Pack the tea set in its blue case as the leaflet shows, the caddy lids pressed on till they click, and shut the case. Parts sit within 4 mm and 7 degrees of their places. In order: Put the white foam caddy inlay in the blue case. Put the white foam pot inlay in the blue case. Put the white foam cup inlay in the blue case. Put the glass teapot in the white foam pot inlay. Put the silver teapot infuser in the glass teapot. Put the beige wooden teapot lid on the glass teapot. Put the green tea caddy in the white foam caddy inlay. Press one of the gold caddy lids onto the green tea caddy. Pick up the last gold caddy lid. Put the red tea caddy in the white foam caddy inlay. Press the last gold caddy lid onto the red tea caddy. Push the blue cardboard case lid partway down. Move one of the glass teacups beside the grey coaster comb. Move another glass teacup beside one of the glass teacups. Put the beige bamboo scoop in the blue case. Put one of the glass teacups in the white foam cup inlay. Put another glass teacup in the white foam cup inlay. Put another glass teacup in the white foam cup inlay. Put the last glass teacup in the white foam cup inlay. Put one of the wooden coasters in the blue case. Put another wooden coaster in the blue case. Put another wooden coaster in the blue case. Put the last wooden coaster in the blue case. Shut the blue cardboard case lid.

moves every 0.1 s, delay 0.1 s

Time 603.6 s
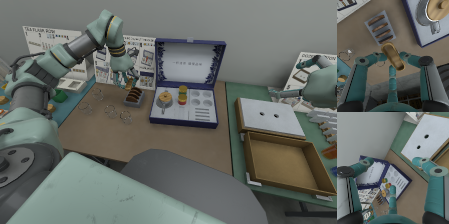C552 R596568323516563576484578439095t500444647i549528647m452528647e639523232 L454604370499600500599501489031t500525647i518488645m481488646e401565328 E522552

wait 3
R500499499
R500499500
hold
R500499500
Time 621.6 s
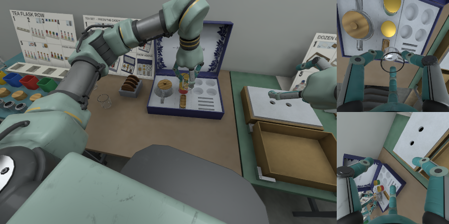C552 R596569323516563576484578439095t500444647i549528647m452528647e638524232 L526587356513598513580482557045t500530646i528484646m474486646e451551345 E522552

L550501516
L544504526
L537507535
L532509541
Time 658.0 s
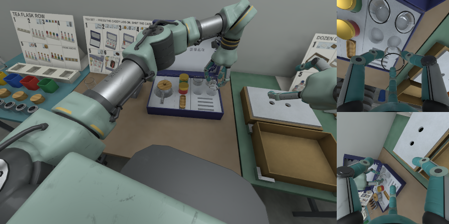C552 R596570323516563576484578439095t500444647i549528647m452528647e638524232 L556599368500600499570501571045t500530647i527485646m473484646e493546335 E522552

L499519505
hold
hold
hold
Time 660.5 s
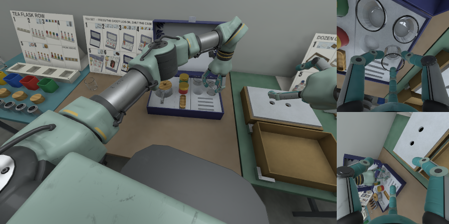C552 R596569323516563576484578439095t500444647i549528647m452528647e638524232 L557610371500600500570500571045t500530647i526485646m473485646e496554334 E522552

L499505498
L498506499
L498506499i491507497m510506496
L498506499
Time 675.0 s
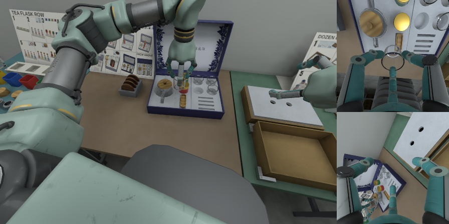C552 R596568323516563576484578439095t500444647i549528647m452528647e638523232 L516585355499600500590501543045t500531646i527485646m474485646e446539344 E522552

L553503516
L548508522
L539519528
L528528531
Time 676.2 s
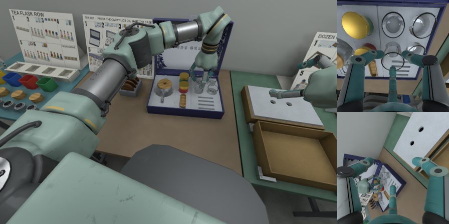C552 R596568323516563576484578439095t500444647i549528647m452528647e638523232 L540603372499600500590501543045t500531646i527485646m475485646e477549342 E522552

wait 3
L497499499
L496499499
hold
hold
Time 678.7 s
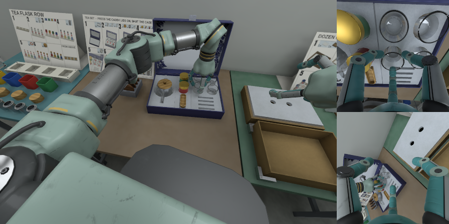C552 R596568323516563576484578439095t500444647i549528647m452528647e638523232 L540611372499600500590501543045t500531646i527485647m475485646e476554342 E522552

L499504499t500491497i489508496m510506496
L499503500
L499502499
L498501499
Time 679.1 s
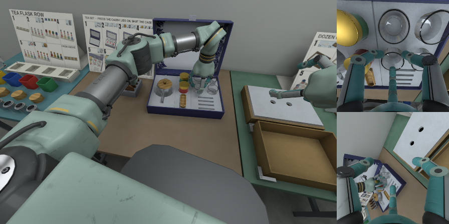C552 R596568323516563576484578439095t500444647i549528647m452528647e638523232 L540613372499600500590501543045t500531646i528485647m475485646e476555342 E522552

L498501499
hold
L499499499
hold
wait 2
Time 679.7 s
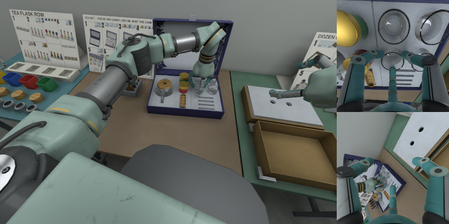C552 R596568323516563576484578439095t500444647i549528647m452528647e638523232 L540613372499600500590501543045t500531646i528485647m475485646e476555342 E522552

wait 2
Lt500494498i492505497m506504498
Lt500499500i498501500m501501500
Lt500501500i501500500m499499500
Lt500502500i502499500m498499500
Lt500503500i503499500m497498500
Lt500504500i503498500m497498500
Lt500502500m497498500
Lt500501500m497499500
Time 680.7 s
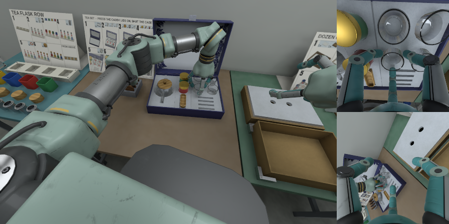C552 R596568323516563576484578439095t500444647i549528647m452528647e638523232 L540614372499600500590501543053t500535647i531483647m471483647e476555342 E522552

Li500499500
L498498500t500501500
hold
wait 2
L498487499
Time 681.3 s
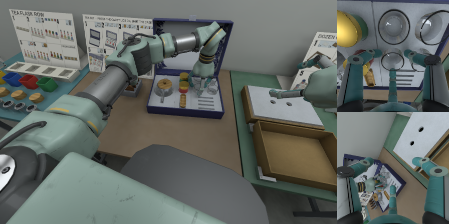C552 R596568323516563576484578439095t500444647i549528647m452528647e638523232 L540613372499600500590501543057t500537647i532482647m469482647e476555342 E522552

L498475498
L499465499
L499464498
L499469499
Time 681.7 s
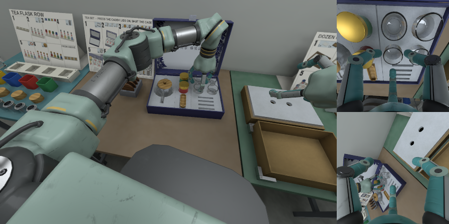C552 R596568323516563576484578439095t500444647i549528647m452528647e638523232 L540606372499600500590501543057t500537647i532482647m469482647e476551342 E522552

L499476499
L499485499
hold
hold
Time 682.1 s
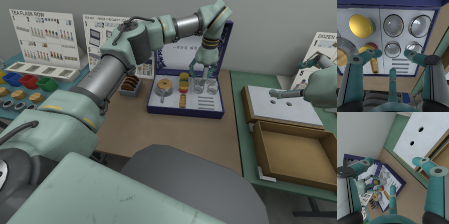C552 R596568323516563576484578439095t500444647i549528647m452528647e638523232 L540599372499600500590501543057t500537647i532482647m469482647e477545342 E522552

hold
L488494496500496500500t500496500i496502500m504502500
L477489494500493500500t500488500i489506500m510506500
L462482491500489500500t500488500i489506500m510506500
L454479490500486499500t500488500i489507500m511506500
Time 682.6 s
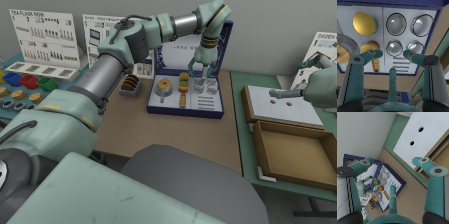C552 R596568323516563576484578439095t500444647i549528647m452528647e638523232 L537597372499600500589501546049t500532647i528484647m472484647e473544342 E522552

L447480492499483500500t500497499i496502498m504502499
L445485497499480500500t500494498i492505497m508505497
L445491502499479500500t500499500i498501500m501501500e452503501
L446495506499478500500t500496500i495503499m504503499
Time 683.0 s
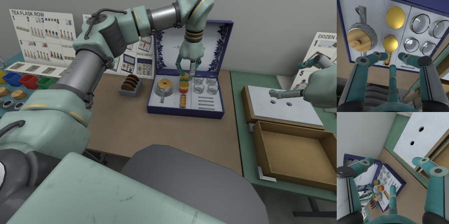C552 R596568323516563576484578439095t500444647i549528647m452528647e638523232 L522591369499600500579500561027t500522646i518490646m482489646e456542345 E522552

L446498508499477501500t500495498i493504497m507504497
L447498509498477501500t500501500i500500501m500500501
L447499510498477501500t500498499i498501499m502501499
L447499511499477501500t500502501i502499501m498499501
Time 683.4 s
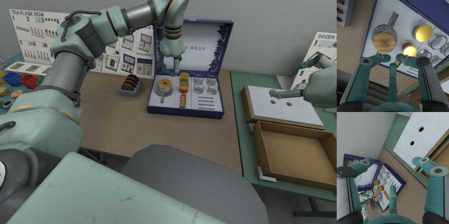C552 R596568323516563576484578439095t500444647i549528647m452528647e638523232 L504590372499600499560501580015t500517645i512493644m487493644e441543344 E522552

L447499511499477501500t500497500i497502499m503502499
L447500511499478501500t500495498i494504497m507504497
L446500513499479501500t500494498i493504497m508504497
L446502516499482501500t500503502i506496503m495497503
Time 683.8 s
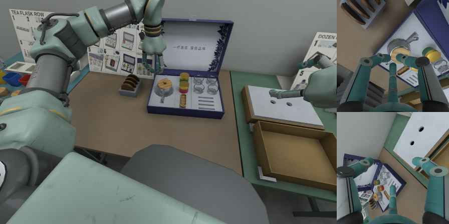C552 R596568323516563576484578439095t500444647i549528647m452528647e638523232 L486590376499600497537503593012t500516645i511494644m488494644e427544341 E522552

L448505522500487501500
L451509527e484507494
L453512531500497500500i503498501
L455515532t500501500
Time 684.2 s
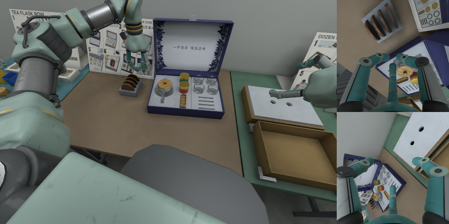C552 R596568323516563576484578439095t500444647i549528647m452528647e639523232 L469592383499600496521504598020t500518647i515491647m485491647e418545338 E522552

L461520528
L470525521
L482525511
L492521505
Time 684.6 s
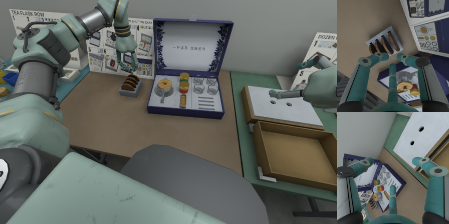C552 R596568323516563576484578439095t500444647i549528647m452528647e639523232 L455599393500600495520505598022t500519647i516490647m484491647e416548337 E522552

L498513500
hold
hold
hold
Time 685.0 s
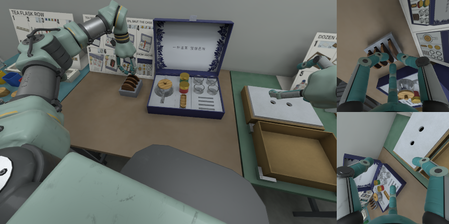C552 R596568323516563576484578439095t500444647i549528647m452528647e639523232 L453605395499600496520504598022t500519647i516490647m484491647e416551337 E522552

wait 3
L501498499
L502498499
hold
hold
L500499498
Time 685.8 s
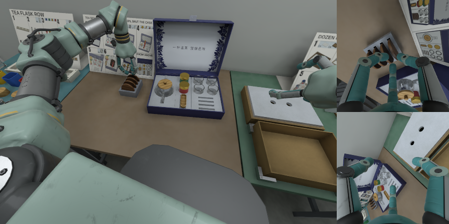C552 R596568323516563576484578439095t500444647i549528647m452528647e639523232 L454605395499600496520504598022t500519647i516490647m484491647e416551337 E522552

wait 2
L500500499
L500502498501501500500
L501504497
L501505497
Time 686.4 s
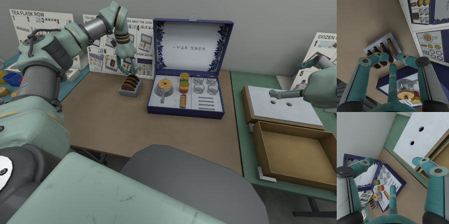C552 R596568323516563576484578439095t500444647i549528647m452528647e639523232 L454605395499600496520504598022t500519647i516490647m484491647e416552337 E522552

L500506498500501500500
L500506499
L500506499
L501506499
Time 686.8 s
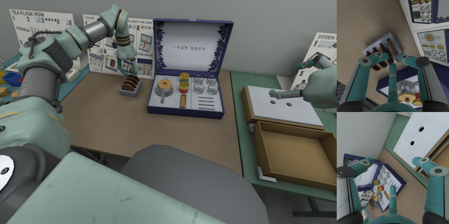C552 R596568323516563576484578439095t500444647i549528647m452528647e639523232 L454608394499600497521503598022t500519647i516490647m484491647e416553337 E522552

L500505499
L500504498
L500504498
L500503498
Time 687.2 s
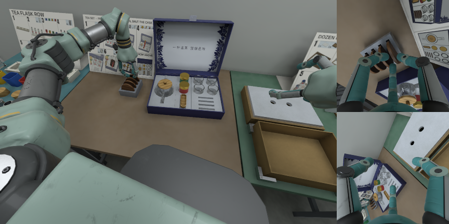C552 R596568323516563576484578439095t500444647i549528647m452528647e639523232 L454610394499600497521503598022t500519647i516490647m484491647e416554337 E522552

L500502499
L500501499
hold
hold
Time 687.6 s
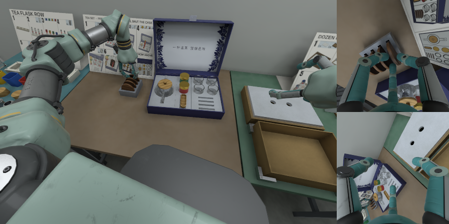C552 R596568323516563576484578439095t500444647i549528647m452528647e639523232 L454611394499600497521504598022t500519647i516490647m484491647e416555337 E522552

hold
Lt500496500i496502500m504502500
Lt500495500i496503500m505503500
Lt500495500i496503500m505503500
Lt500495500i495503500m505503500
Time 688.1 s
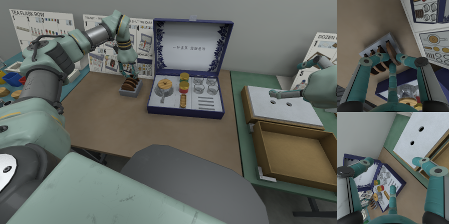C552 R596568323516563576484578439095t500444647i549528647m452528647e639523232 L454612394499600497521504598016t500516647i514492647m486492647e416555337 E522552

Lt500500499i495503500
Lt500501499i495503499m500501499
Li494504499
Lt500498499i498502498m503502498
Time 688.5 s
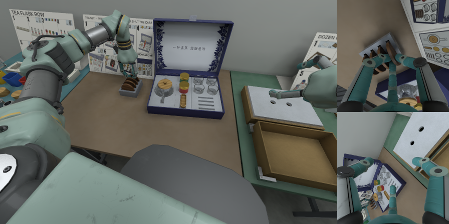C552 R596568323516563576484578439095t500444647i549528647m452528647e639523232 L454612394499600497521503598010t500516647i509494647m490494647e416555337 E522552

Lt500493498i496503497m508505497
Lt500491496i494505495m511506495
Lt500492497m507505497
L500497498m505505497
